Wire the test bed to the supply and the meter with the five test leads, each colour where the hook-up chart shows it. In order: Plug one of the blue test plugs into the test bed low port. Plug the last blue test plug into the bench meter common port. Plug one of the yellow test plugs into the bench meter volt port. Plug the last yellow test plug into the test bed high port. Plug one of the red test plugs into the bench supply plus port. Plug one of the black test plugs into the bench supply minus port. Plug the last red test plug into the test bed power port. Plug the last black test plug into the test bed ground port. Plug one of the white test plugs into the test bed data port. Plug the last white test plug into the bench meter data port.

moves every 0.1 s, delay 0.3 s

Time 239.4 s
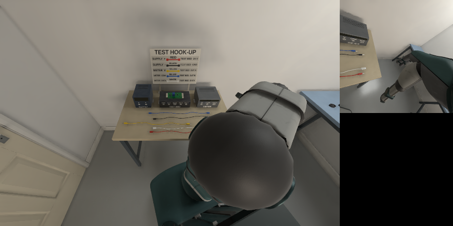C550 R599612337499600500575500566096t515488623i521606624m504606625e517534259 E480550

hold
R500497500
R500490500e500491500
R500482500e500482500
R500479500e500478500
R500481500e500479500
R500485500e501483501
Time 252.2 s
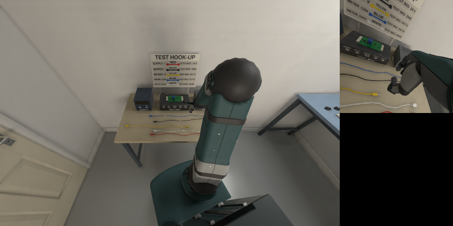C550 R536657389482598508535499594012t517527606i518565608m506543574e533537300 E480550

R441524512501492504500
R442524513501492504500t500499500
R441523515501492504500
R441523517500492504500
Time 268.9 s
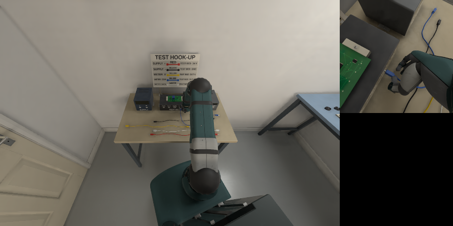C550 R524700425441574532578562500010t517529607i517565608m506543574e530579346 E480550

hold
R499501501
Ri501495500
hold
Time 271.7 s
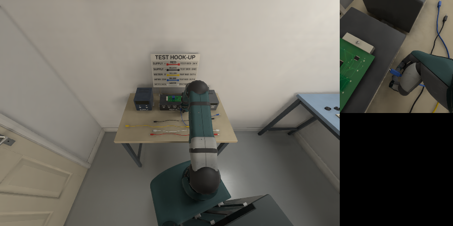C550 R523704427441574532578562500000t517534606i520550606m507545564e530582348 E480550

Rt502514492i502489493m500500501
Rt503515491i502489492
Rt503517491i502488491m500500499
Rt503517491i503488491
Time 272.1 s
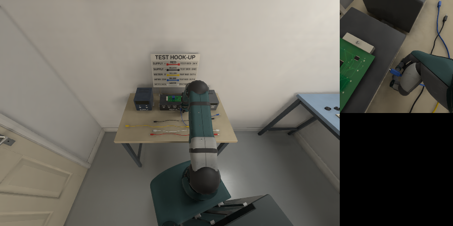C550 R523704427441574532578562500000t517535606i520549606m507545564e530582348 E480550

hold
Ri503487490
hold
hold
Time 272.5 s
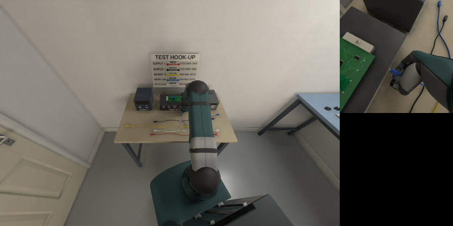C550 R523704427441574532578562500000t517537606i520547607m507545563e530582348 E480550

R501495502499502501500
R502490503497505501500t503517491
R502490506497504501500i503487489
R502492510t503516490
R502492511
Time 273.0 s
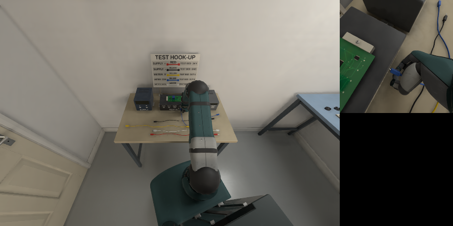C550 R523704427441574532578562499000t517537606i520547607m507545562e530582348 E480550

R502493512
R502493512
hold
hold
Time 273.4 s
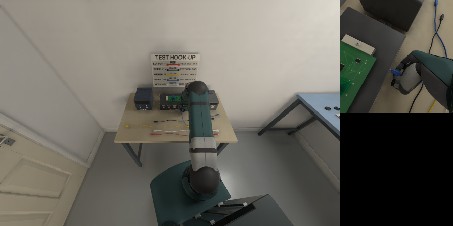C550 R522703428442575531577563494000t515539607i520548608m507545562e530583348 E480550

R503492509t505513492i503487490
R504492508t502506497i501494496
R504492507t500499500i500501500
R503493505501500500500t501497500i500502501
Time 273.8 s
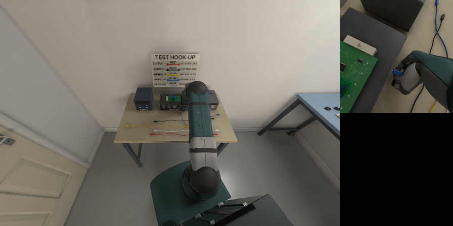C550 R522703429442575532577563494000t514539606i520548608m507545562e530583349 E480550

R504494497t501495499i499502499
R504495488t502490499i498513498m500499504
R503496482t504491499i498514497m500499506
R502497482t505492500i499511496m499500507
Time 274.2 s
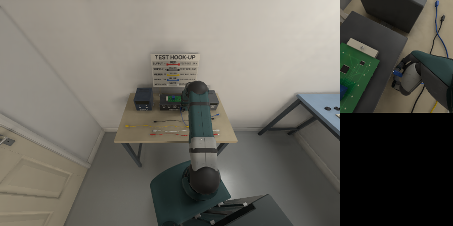C550 R523702429442574533577563494000t513535608i519553611m507545563e530583348 E480550

R501499489t503500499i500502498m499500506
R499500497t501505499i500497500m500500505
R499500500t500506499
Rt500504500i501496500m500500502
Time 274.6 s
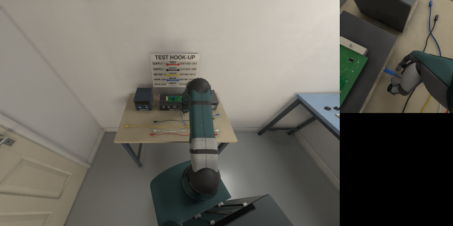C550 R523700423442574533577563494016t517525607i517567607m506544569e530578346 E480550

R501500499t500503500i501495500
Ri501495500
Rt500502500i500495500
Rt500503500i500495500
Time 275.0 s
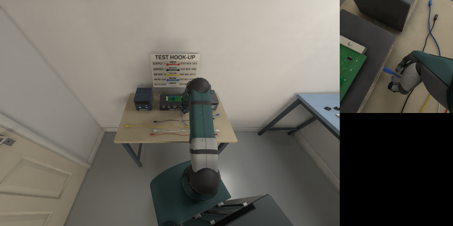C550 R523701422442575532577563494007t518530606i518562608m506543573e530577345 E480550

Rt500503500i500495500
Rt500503500i501495500
Rt500503500i501495500
Rt500503500
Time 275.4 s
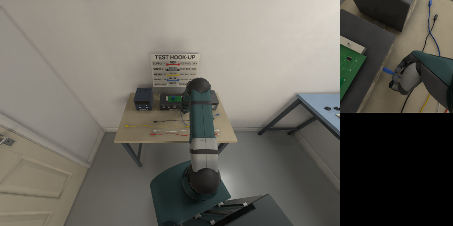C550 R524701422442575532577563494001t518534606i518556608m506543574e530577345 E480550

Rt500501499i500497498
Rt500502498i500497497m500500499
Rt501504498i501495497m500500498
R500500502m500500497
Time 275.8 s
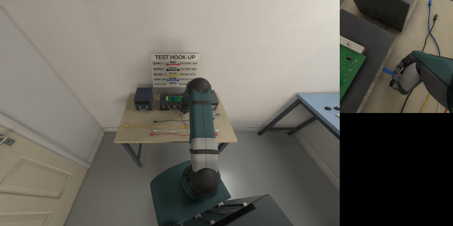C550 R524701422442575532577563494000t518536607i519553609m506543574e530577345 E480550

R500500507t501505498
R500500512t501506497i501494497m500500498
R500500513m500500498
R500499512t502507497i501493496
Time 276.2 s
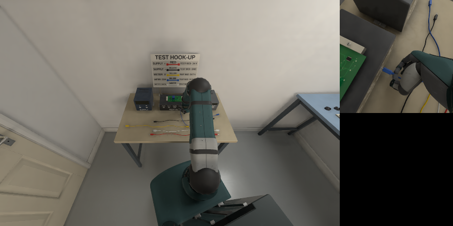C550 R524701422442575532577563494000t517536606i519552608m506544571e530577346 E480550

hold
Rt501508496i501492495m500500499
hold
Rt502509496i502490494m500500498
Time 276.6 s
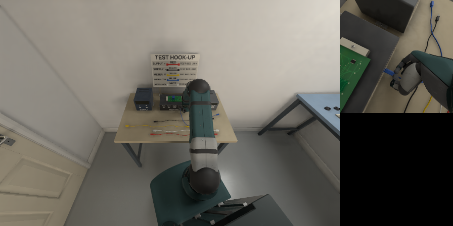C550 R524701426442575532577563494000t517536606i519553608m506544569e530580347 E480550

hold
Rt502510495
Rt502511495i502489493m500501499
R499500503
R499500498t502509496i502491495m500500499
R499500496t501503498i501497498m500499500
Rt500499500i500501500m500499501
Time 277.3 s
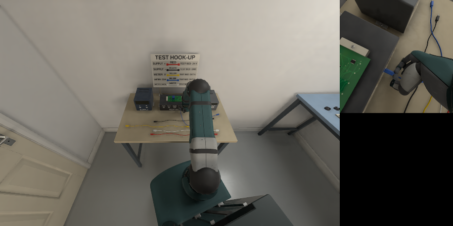C550 R524701425442575532577563494000t517536606i519553608m506544567e530580347 E480550

Rt500496501i500503500
Rt499494501i500505500
R500501500t499490500i499514499m500500502
Rt500495499i499511499m500500505
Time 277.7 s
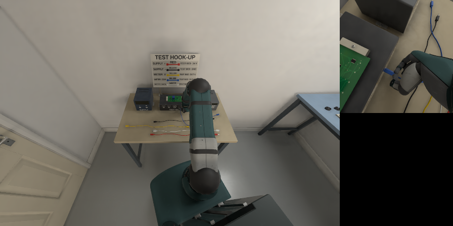C550 R524700424442574533577563494000t517536606i519553609m506543567e530578346 E480550

Rm500500506
R501498499i499501500
R506492496500501500500
R512484492500503500500m500500501
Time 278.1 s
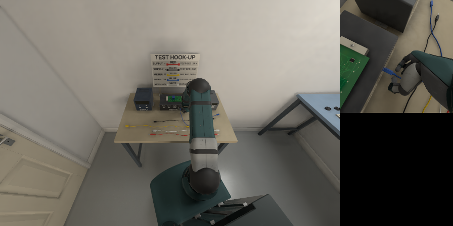C550 R524701424442575532577563494012t517527606i518566608m506543571e530578346 E480550

R514477484500503500500
R515474478
R521477480503492497500
R528484486506483493500
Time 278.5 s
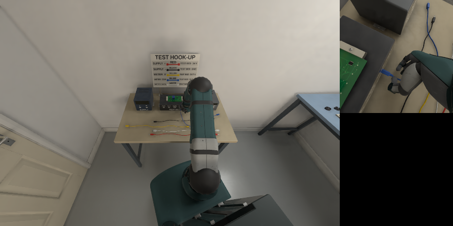C550 R526697422442575534577563493012t517528606i517566608m506543574e531575344 E480550

R533491495506478491500
R535495502506476489500
R535497505507476488500
R534498505506476487500
